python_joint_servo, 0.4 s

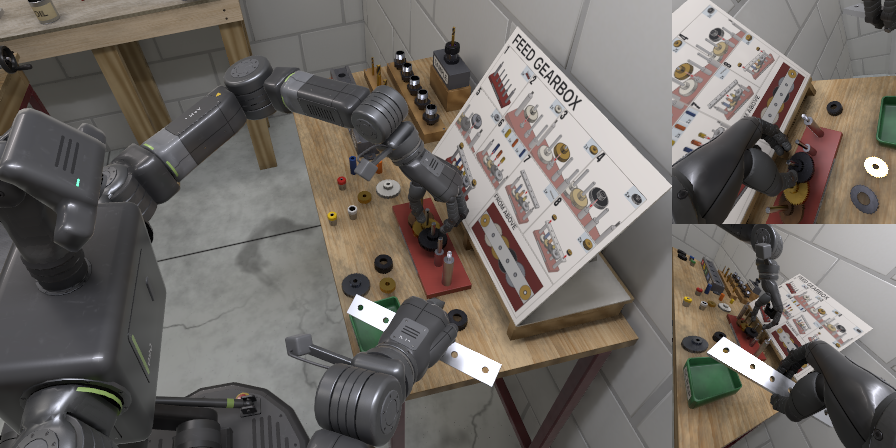R joints 106 59 -82 118 -96 43 -162, 507 -107 138, 25 28 -93, 62 69 37, 26, tips 15 25 124, 24 66 125, 6 67 125, -10 43 56, -22 42 51. L joints 110 41 -88 91 88 -63 18, 596 132 100, 0 0 -100, -82 57 0, 30, tips 15 -24 125, 24 -69 125, 6 -70 125, -10 -40 66, -21 -39 60. Torso joints 187. Base. Camera 404 -448 782, 2 67 -74, 98 -14 -10
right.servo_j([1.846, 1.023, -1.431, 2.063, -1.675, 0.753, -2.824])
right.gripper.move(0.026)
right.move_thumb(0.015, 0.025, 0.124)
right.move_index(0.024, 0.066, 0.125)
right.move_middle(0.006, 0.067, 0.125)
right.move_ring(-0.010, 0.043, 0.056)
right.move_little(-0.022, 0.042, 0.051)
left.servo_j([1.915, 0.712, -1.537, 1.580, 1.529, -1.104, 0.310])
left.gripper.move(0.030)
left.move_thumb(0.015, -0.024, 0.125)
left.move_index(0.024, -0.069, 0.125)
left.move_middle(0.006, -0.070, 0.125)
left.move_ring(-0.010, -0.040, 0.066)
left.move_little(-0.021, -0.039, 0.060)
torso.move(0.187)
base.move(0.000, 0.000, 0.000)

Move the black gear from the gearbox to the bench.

right.servo_j([1.850, 1.023, -1.429, 2.062, -1.672, 0.756, -2.825])
right.gripper.move(0.011)
right.move_thumb(0.018, 0.050, 0.116)
right.move_index(0.023, 0.054, 0.123)
right.move_middle(0.005, 0.056, 0.121)
right.move_little(-0.021, 0.042, 0.051)
left.servo_j([1.918, 0.717, -1.553, 1.592, 1.524, -1.088, 0.319])
left.move_thumb(0.015, -0.025, 0.125)
left.move_ring(-0.010, -0.040, 0.065)
torso.move(0.186)
